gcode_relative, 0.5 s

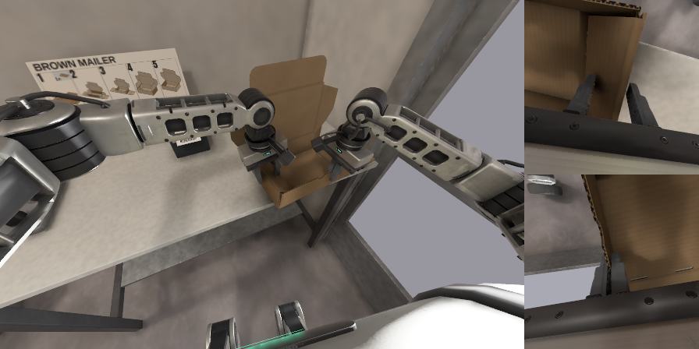R 403 -283 900, 4 1 -100, 96 29 4, 3. L 439 -103 905, 4 -16 -99, -22 96 -16, 45. Base. Head -12 48. Camera 117 -16 1276, 66 -14 -74, -21 -98 0

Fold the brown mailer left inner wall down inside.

T1 G91 G1 X0.0 Y0.0 Z0.0 A0.0 B0.0 C0.0 S0.4
T2 G91 G1 X-1.5 Y1.6 Z-7.3 A3.3 B1.0 C1.4 S39.4
